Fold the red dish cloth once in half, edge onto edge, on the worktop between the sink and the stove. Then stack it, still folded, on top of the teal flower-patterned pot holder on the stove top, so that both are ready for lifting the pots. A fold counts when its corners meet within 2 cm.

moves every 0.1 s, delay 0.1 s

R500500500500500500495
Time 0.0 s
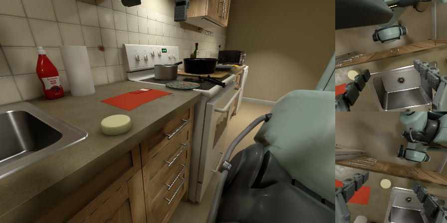C522 R497485318500600500445500417116e570464305 L444491266500600501445501417116e410468197

R500501506501504501500e501503504
R499503516501511502486e502507511
R499506528502520504500e503512520
R498509539503528507475e506515520
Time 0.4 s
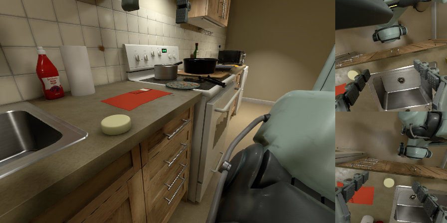C522 R496486323498600502435500424115e571465307 L444491266500600501445501417116e410468197

R498511545502533509500e508512511
R498513548501535509478e508508504
R498514549501536509500e507506502
R497516550501536510485e505506502
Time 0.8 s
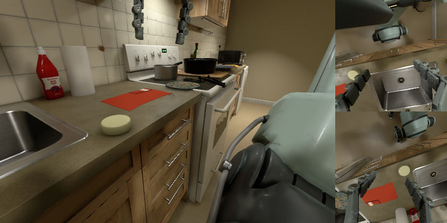C522 R496492346486599508405489472080e574471313 L444492266500600501445501417116e409468197

R497516550500535511500e504505502
R498516550498535511485e502504503
R499517550497535511500e501507509
R498519550496535511484e501513517
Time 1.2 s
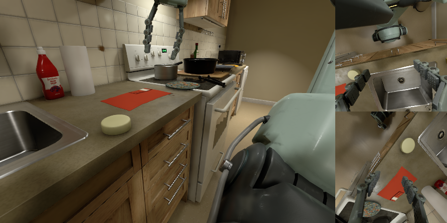C522 R495500368477596515407473525060e575474316 L444491266501600501445501417116e409468197

R497519550495535512500e499512516
R497519550495535512484
R498519550494534512500
R498520550493534513485
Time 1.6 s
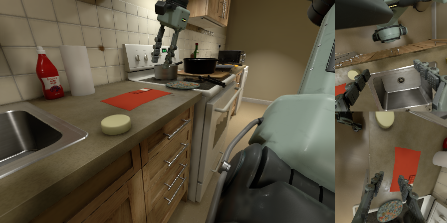C522 R494508391469593521439464571039e572477323 L444491266500600501445501417116e410468197

R498520550492534513500
R498520550492534513487
R498521550491533512500
R498521550490533512500
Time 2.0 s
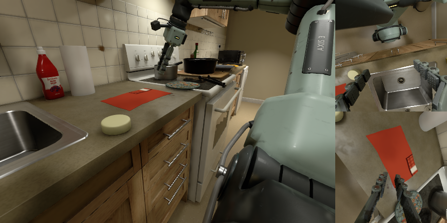C522 R493517413464590525489469595020e566480331 L444491266500600501445501417116e409468197

R498522550490533513500
R498522550489533513500
R498520546490530511500
R498517541491526509500
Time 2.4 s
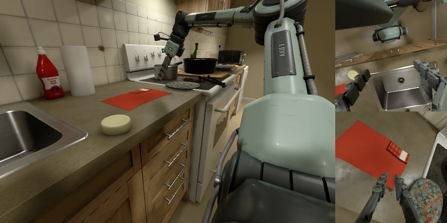C522 R493526432461588527535487593020e557483338 L444491266500600501445501417116e409468197

R498512531493519508500
R498508520496513505500
R499503510499507503500
R499500504
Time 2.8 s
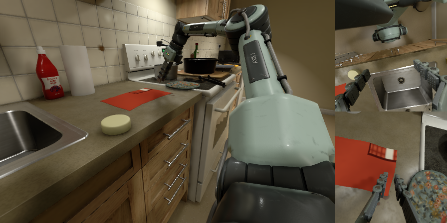C522 R493531443460587529558500581020e546488346 L444491266500600501445501417116e410468197

hold
R500500500500500500500
hold
hold
R494506503
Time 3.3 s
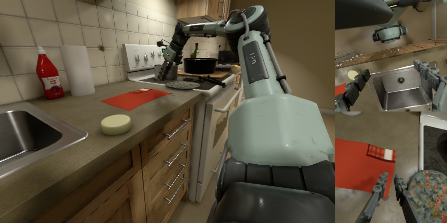C522 R493531444459587529559500581020e546489346 L444491266500600501445501417116e410468197

R486515507
R483522508
R486523507
R490519506
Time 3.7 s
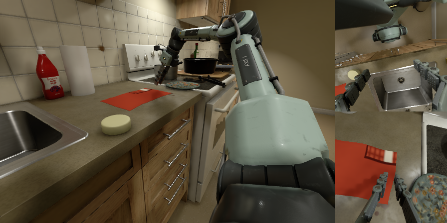C522 R487538446460587529559500581020e541492349 L444491266500600501445501417116e410468197

R494516504
R497510502
hold
R500500500
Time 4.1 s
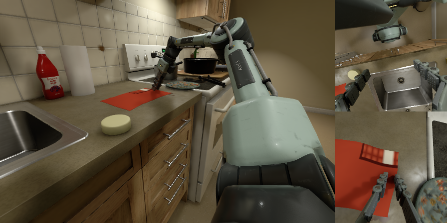C522 R485544448459587529559500581020e540494350 L444491266500600501445501417116e410468197

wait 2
R500501500
R500503500
R500503500
R500503500
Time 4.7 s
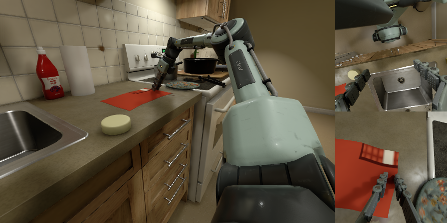C522 R485545448459586529559500581020e540494351 L444491266500600501445501417116e409468197

hold
hold
R500503500499500500492
hold
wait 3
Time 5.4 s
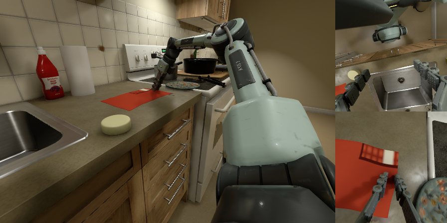C522 R485545448459586529559500581018e540494351 L444491266500600501445501417116e409468197

hold
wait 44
R500503500500500499496
hold
R500503500499500500496
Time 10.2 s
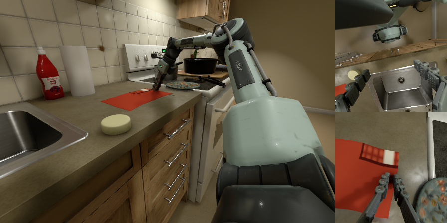C522 R485545448460587530559500581012e540494351 L444491266500600501445501417116e409468197

R500503500499500500504
R500503500500500500490
R500503500500500500505
R501502500499500500507
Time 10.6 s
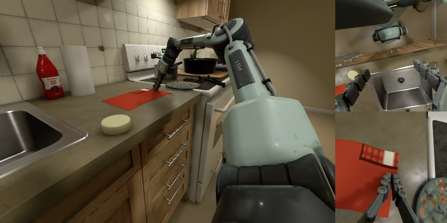C522 R485545448460586530559499581001e540494351 L444491266500600501445501417116e410468197

hold
R500502500
R500502500500500500495
hold
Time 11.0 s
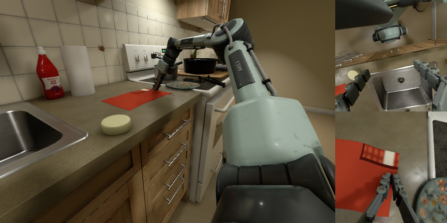C522 R485545448459587529559500581007e540494351 L444491266500600501445501417116e410468197

hold
hold
R500501500501500499500
R500498498507499495500
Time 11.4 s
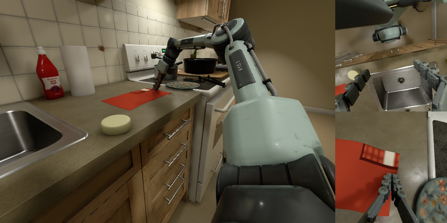C522 R485545448459586530559500581001e540493350 L444491266500600501445501417116e410468197

R498494495513499491500
R496492492515499489500
R495493491515499489500
R494496491515499489500e490468478
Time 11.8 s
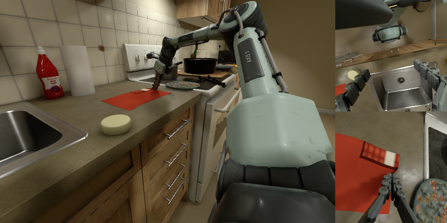C522 R483543446471584545556477580000e543482343 L444491266501600501445501417116e410468197

R493498490515499490500e486470479
R493499489515499490500e487475481
R493500489514500490500e483478482
R492500488514500489500e475479481
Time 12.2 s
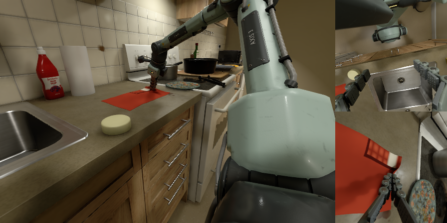C522 R481542442481576562550453573000e538473336 L444491266500600500445501417116e410468197

R490500486513499490500e479484484
R485497480509499494500e494491490
R481494474504500498500e505495494
R479493470e508497496
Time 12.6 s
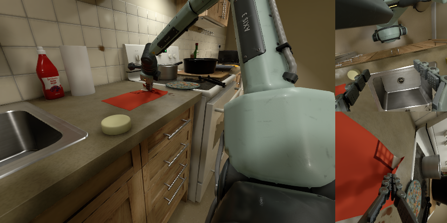C522 R475541433490565575541434562000e531465328 L444491266500600500445501417116e410468197

R478496469500500500500e509500499
R478498469e509504503
R478499469e508506506
R478499468e507507508
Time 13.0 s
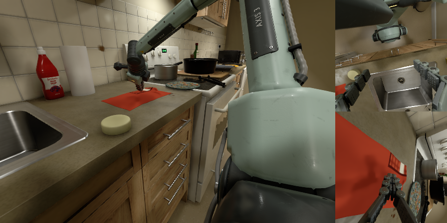C522 R466539421491564576541433562000e534465328 L444491266501600501445501417116e409468197

R479500468497500501500e507509510
R483500471493500504500e512513511
R488500476491500506500e516515512
R493500484492500505500e513513510
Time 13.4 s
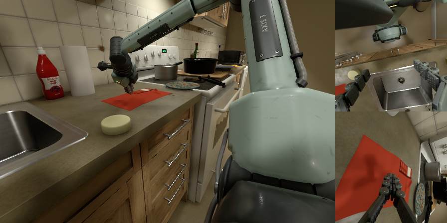C522 R456539406488568572544439566000e540470333 L444491266501600501445501417116e410468197

R496501491495500503500e508509507
Re504505504
hold
hold
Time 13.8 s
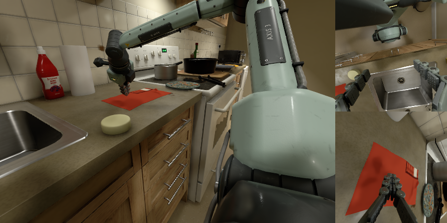C522 R455539402486572568546444569000e542473335 L444491266501600501445501417116e410468197

R502499502499500501510
R512495514494501505500
R524490527488502508518
R530490533485501510500
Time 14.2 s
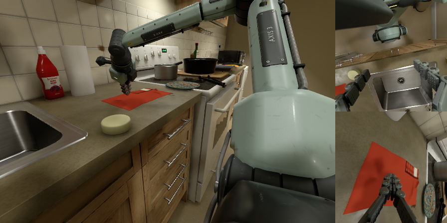C522 R457538405484574565548448571000e546475336 L444491266501600501445501417116e410468197

R530491535485501510521
R531493537487501509500
R531495538488501509500
R531499538488501508500
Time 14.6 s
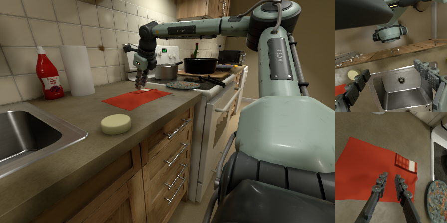C522 R471534420472584547556474579023e557488342 L444491266501600501445501417116e410468197

R531501538489501507500
R529503536492501506500
R525504531494501505506
R516503522496500503500
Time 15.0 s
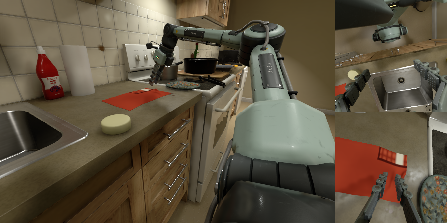C522 R484534436462587533558495581023e555496348 L444491266500600501445501417116e410468197

R508501512498500501500
R503500505
R501500501501501500505
R500500500501501500497
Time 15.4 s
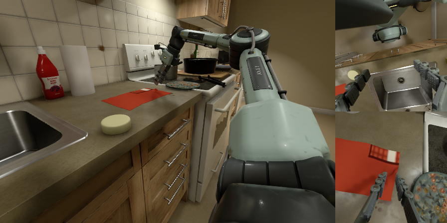C522 R489535443459587528558500581029e550498350 L444491266500600501445501417116e410468197

hold
hold
hold
hold
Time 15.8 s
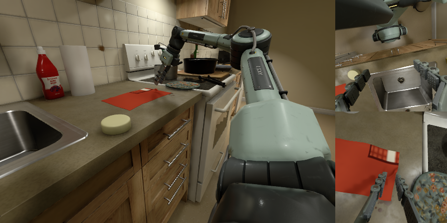C522 R489535443460587529559500581026e551498350 L444491266500600501445501417116e410468197

hold
R492513506
R485525511500501500500
R487526510
R493518505
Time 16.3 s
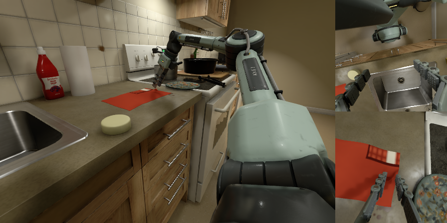C522 R486540445460587530559500581026e548499351 L444491266500600501445501417116e410468197

R497508502
R499503500
R500503500500500500494
hold
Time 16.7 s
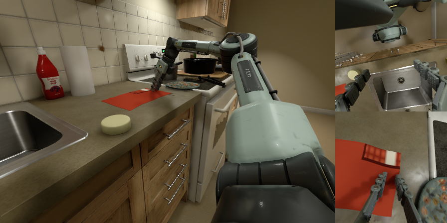C522 R484544447460586530559500580026e546501352 L444491266500600501445501417116e410468197

R500504500499500500494
hold
hold
hold
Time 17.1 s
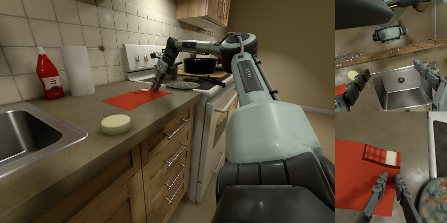C522 R484545447460586530559500580020e546501352 L444491266500600501445501417116e410468197

R501503501500500500493
hold
R501503500
hold
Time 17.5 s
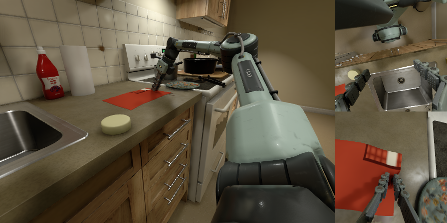C522 R484545447459586530559500580013e546501352 L444491266500600501445501417116e410468197

R500503500
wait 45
R501503500499500499495
hold
hold
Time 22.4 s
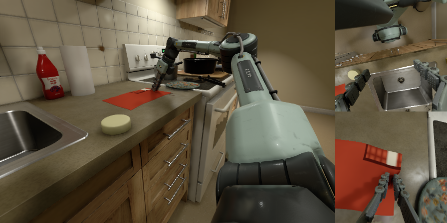C522 R484545447460587530559500580013e546501352 L444491266500600501445501417116e410468197

R501504500500500500504
R500503500500500500514
hold
R500503500499500500495
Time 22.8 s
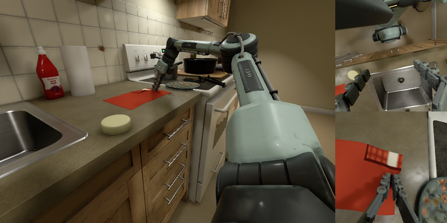C522 R484545447460586530559499580007e546501352 L444491266500600501445501417116e410468197

hold
R501503500500500500494
R501504500500500500490
R501504501499501500492
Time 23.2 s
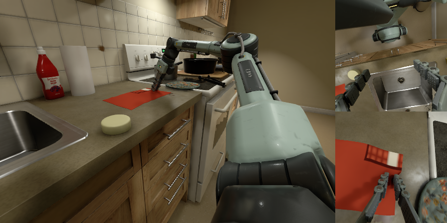C522 R484545447459586530559500581005e547501352 L444491266500600501445501417116e410468197

R501503501499501499495
hold
R501503500
hold
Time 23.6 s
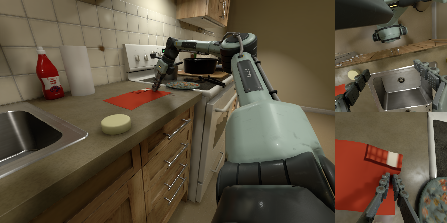C522 R484545447460587530560500580008e546500352 L444491266500600501445501417116e410468197

hold
hold
hold
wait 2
R500499498506499496500
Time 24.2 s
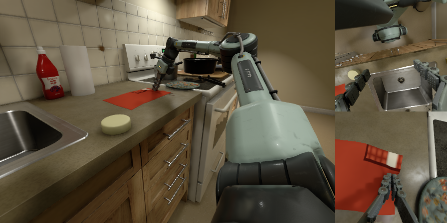C522 R484545447460587530560500580002e546500352 L444491266500600501445501417116e410468197

R499495495512499491500
R497493493514499489500e515489491
R495493492514499489500e511488491
R494496492514499490500
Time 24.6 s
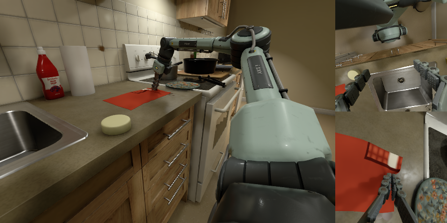C522 R483543444473584547557475578002e552496348 L444492266500600501445501417116e409468197

R493497491515499490500
R493498490515499490500
R494500490514499490500
R494501490514499490500
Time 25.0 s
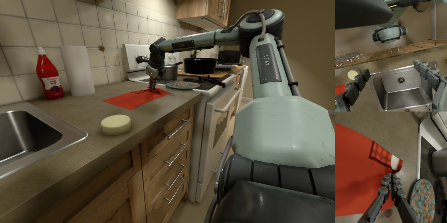C522 R480542440484574565550449570001e553488344 L444491266500600500445501417116e409468197

R492500489513499490500
R488498483509500493500
R483496477506500496500
R480494472
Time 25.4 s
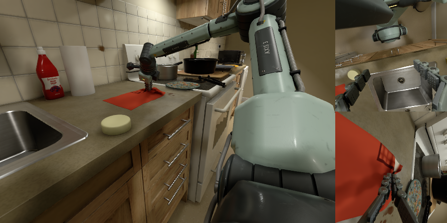C522 R475541434491565575543435562001e549481341 L444491266500600500445501417116e410468197

R478494470500500499500
R478497470e493497499
R478499470e495501502
R479500470499500501500e494500501
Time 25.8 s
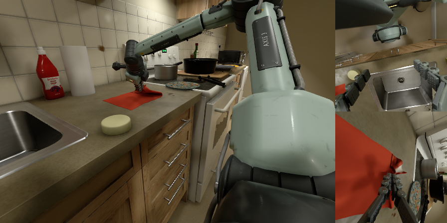C522 R464539419492564576542433561001e543476338 L444491266500600500445501417116e409468197

R479499469498500501500e496503503
R484499472494500504500e502505504
R490500477490500506500e507504502
R495500484492500505500e507503501
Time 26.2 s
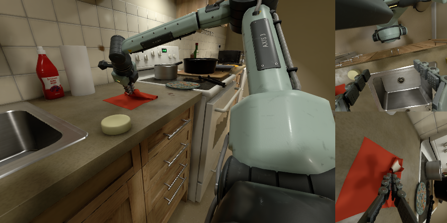C522 R457539407489570570546441566001e544478339 L444491266500600501445501417116e410468197

R497500492496500503500
R499500497498500502500
hold
R500500500
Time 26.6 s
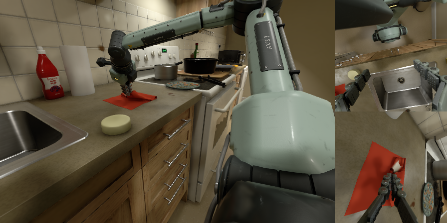C522 R456539404486572568548445568001e545478339 L444491266500600501445501417116e409468197

hold
R499501499
R493501495498500501500
R486502490496501503500
R484502488495501503500
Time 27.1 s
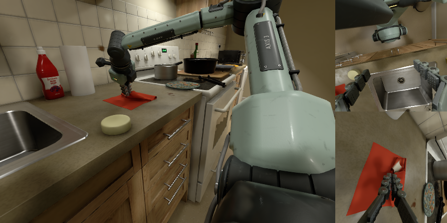C522 R454539403485573566549447569001e543478339 L444491266500600501445501417116e409468197

R486503488495500503500
R488503488496500504500
R490504489496500503540
R494503493497500502540
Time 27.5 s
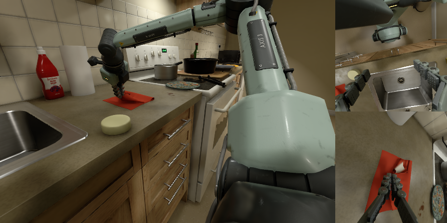C522 R449540398483577562552454572001e540477340 L444491266500600501445501417116e410468197

R498501499499500501540
R500500500500500500540
R500500500500500500540
R500500500500500500536
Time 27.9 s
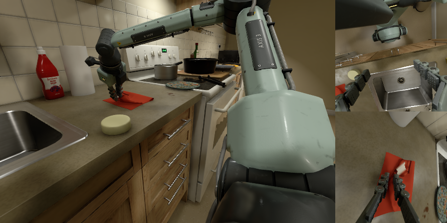C522 R447541396482578560552456573026e539477340 L444491266500600501445501417116e410468197

hold
hold
hold
hold
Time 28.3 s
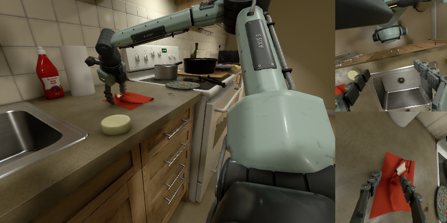C522 R447541396482578560552456573056e540477340 L444491266500600501445501417116e410468197

R501498499
R503490493
R504482487498500501493
R505481488494500504500
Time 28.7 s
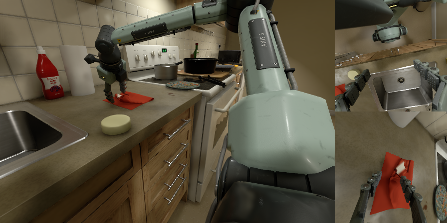C522 R448538394481578560553456573056e541477339 L444491266501600501445501417116e410468197

R505485494490501507485
R504490498489501508500
R503492499490501507500
R502495499493501505500
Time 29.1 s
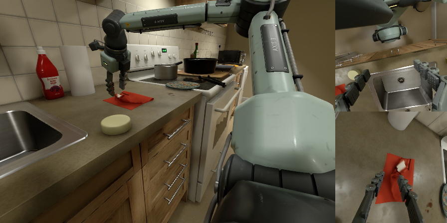C522 R450531391473584547557475578041e549481340 L444491266501600501445501417116e409468197

R501498500496501503500
R500499500
hold
hold
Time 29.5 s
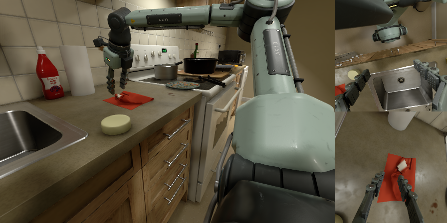C522 R450531391471585544559479578041e550482340 L444491266501600501445501417116e409468197

hold
R507500513496506503475
R514500526493513506466
R516501531492515507500
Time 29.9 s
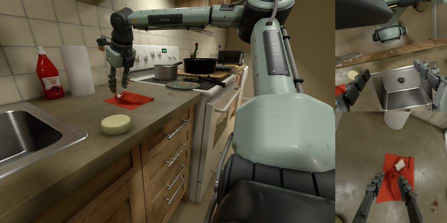C522 R452530395471585543564484575041e550482341 L444491266501600501445501417116e410468197

R515502530493516506460
R514507530495517505500
R512514528497516505500
R506523518499511503500e499509507
